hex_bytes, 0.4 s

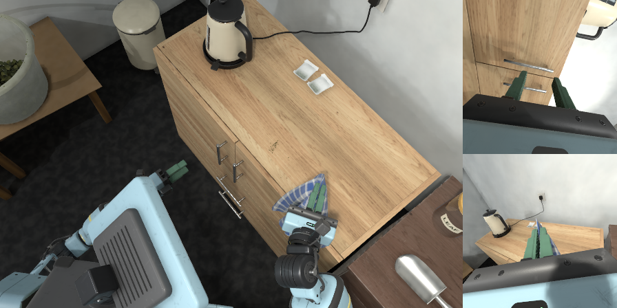R 192 936 315, 34 18 92, 94 1 -35, 4. L -191 1352 540, 79 2 61, 2 -100 1, 50. Camera 1767, -2 92 40, 100 2 0

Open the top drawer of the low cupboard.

9E054EA147BC7F4807F327CA7168239088007F38B7
